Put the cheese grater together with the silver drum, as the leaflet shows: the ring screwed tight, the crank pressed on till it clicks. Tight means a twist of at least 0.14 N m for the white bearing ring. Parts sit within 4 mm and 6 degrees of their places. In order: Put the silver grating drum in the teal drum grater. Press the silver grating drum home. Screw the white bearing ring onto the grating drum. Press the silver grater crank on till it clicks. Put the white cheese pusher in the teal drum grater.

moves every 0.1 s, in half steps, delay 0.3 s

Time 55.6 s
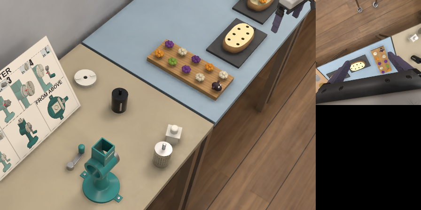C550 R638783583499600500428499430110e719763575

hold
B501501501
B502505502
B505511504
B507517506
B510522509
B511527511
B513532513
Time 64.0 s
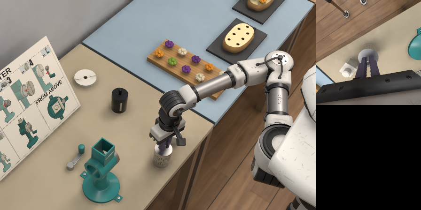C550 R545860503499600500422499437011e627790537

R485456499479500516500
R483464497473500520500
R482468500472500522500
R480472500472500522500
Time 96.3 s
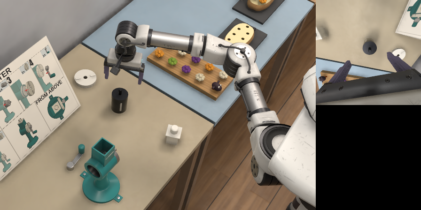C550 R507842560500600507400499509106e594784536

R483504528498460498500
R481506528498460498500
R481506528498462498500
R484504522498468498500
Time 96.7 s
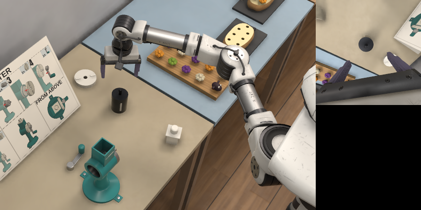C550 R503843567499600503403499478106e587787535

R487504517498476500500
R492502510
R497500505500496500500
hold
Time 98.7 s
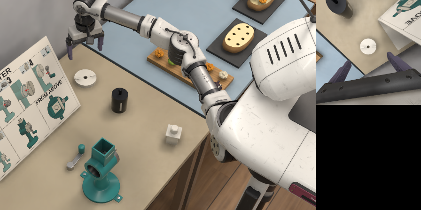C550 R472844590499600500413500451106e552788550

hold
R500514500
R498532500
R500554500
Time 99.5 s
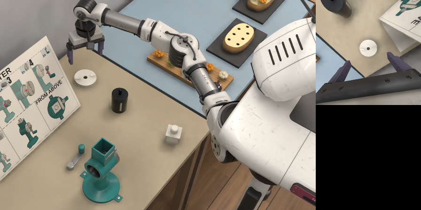C550 R472852590500600500413500451106e553791550

R498574498
R498560498
R498544500
R500524502
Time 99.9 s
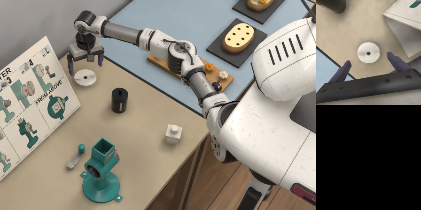C550 R472867590499600500413500451106e552799550

hold
hold
hold
hold
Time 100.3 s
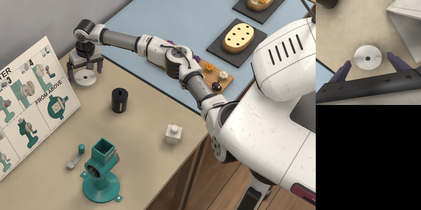C550 R472875590499600500413500451106e551804549

R500504502500500500497
R500510502500500500496
R500518502
R500520502
R500520502500500500496
R502516502
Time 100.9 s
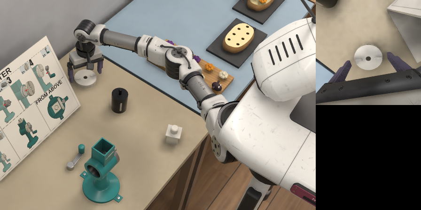C550 R472876590499600500413499451106e551804549

hold
R500502500
hold
R500500500500500500496
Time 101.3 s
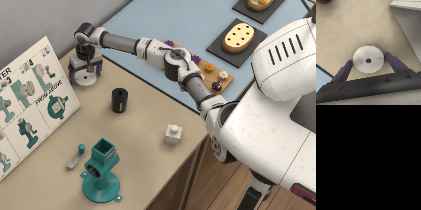C550 R472880591499600500413499451098e550806548

R500500500
R500500500500500500496
hold
R500500500500500500496
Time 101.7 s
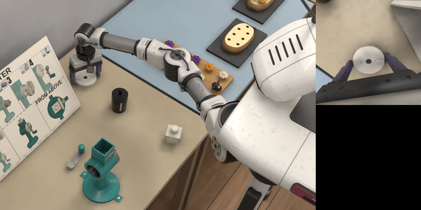C550 R472880591499600500413499451094e550806548

hold
R500500500500500500496
hold
R500500500500500500496
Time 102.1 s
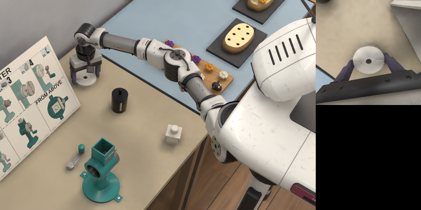C550 R472880591499600500413499451086e550806548

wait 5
R500494500
R500488500
R500482500
R500478500
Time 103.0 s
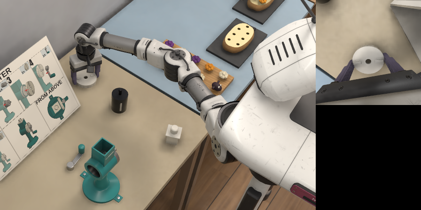C550 R472880591499600500413499451083e550806548

R500476502
R500476502
R500480502
R500484500
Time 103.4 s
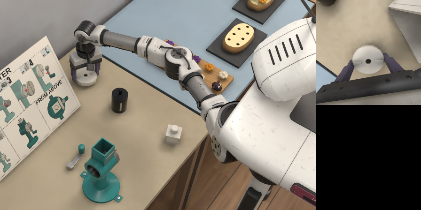C550 R472876591499600500413500451083e551804549

hold
hold
R500500500
hold
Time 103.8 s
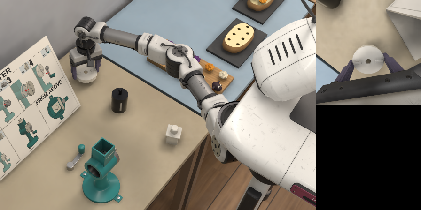C550 R472873591499600500413499451083e551802549

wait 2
Re494480501
Re492462500
Re491454498
Re487460494
Re484464493
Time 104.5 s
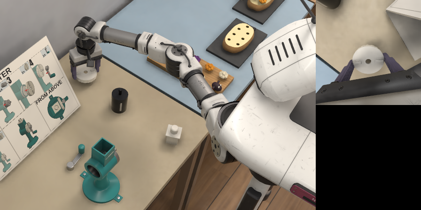C550 R472873591500600500413500451083e551801549

Re484464491
hold
hold
hold
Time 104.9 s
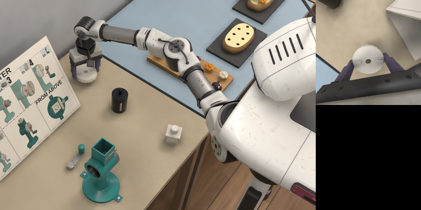C550 R472873591499600500413499451083e549794549

hold
hold
hold
R502482498
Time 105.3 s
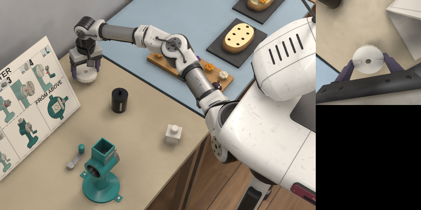C550 R472872591499600500413500451083e548790548

R505464495
R510440488
R515430481
R520426469e537432503
R522430459498500500500
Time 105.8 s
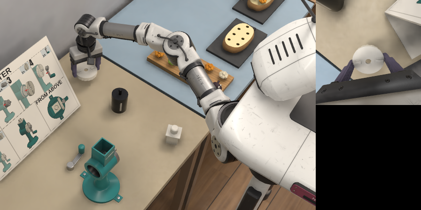C550 R473868590499600500413499451083e549788548

R524436448489500506500
R527442440480500512500
R527450431475500517500
R526456424473500520500
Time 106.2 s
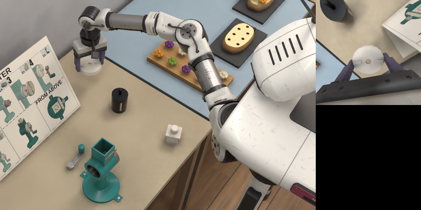C550 R477853583499600500413499451083e557775549

R527462421471500520500
R531468420471500520500
R531476420471500520500
R531480419471500520500
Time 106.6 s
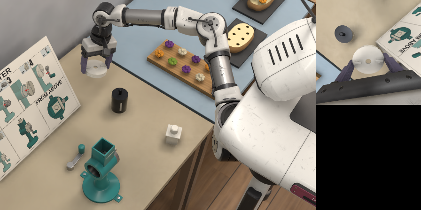C550 R482843569487598483414481453083e572768551

R530484417471500520500e576518501
R530488417471500520500e575524499
R530492415471500520500e575534498
R530494415472498522500e575548498
